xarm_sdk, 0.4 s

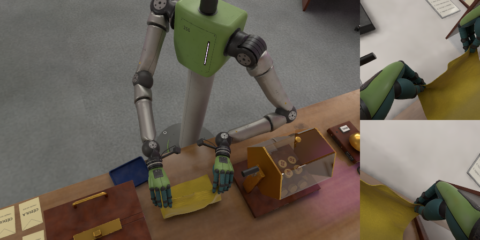R 678 287 105, 44 58 -68, 43 53 73, 0, tips 16 43 124, 23 54 127, 5 48 125, -12 47 122, -28 49 109. L 518 404 98, 74 38 -55, -49 -26 -83, 0, tips 12 -47 124, 22 -51 126, 1 -51 126, -13 -46 121, -27 -49 109. Camera 928 447 1094, -49 -29 -82, -59 81 6
right.set_servo_cartesian([677.9, 286.8, 104.7, 132.9, -0.7, 142.0])
right.set_gripper_position(0)
right.move_thumb(15.6, 43.3, 124.2)
right.move_index(22.6, 53.8, 126.7)
right.move_middle(4.6, 47.6, 125.3)
right.move_ring(-12.4, 47.5, 122.0)
right.move_little(-27.9, 48.6, 109.5)
left.set_servo_cartesian([518.0, 404.5, 98.2, -123.5, -0.3, -62.6])
left.set_gripper_position(0)
left.move_thumb(11.9, -46.9, 123.6)
left.move_index(21.8, -50.6, 125.8)
left.move_middle(1.2, -51.2, 126.0)
left.move_ring(-12.8, -46.5, 121.1)
left.move_little(-27.5, -49.3, 109.4)

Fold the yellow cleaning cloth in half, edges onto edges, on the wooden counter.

right.set_servo_cartesian([673.7, 278.1, 100.8, 134.9, -0.4, 144.2])
right.move_thumb(21.2, 84.7, 98.1)
right.move_index(17.6, 23.9, 111.7)
right.move_middle(5.0, 35.9, 118.3)
right.move_little(-27.8, 48.6, 109.5)
left.set_servo_cartesian([513.2, 396.8, 92.0, -126.4, -0.6, -61.0])
left.move_thumb(21.4, -87.2, 97.6)
left.move_index(18.2, -24.4, 112.3)
left.move_middle(5.5, -38.0, 118.7)
left.move_ring(-12.8, -46.4, 121.1)
left.move_little(-27.5, -49.5, 109.4)
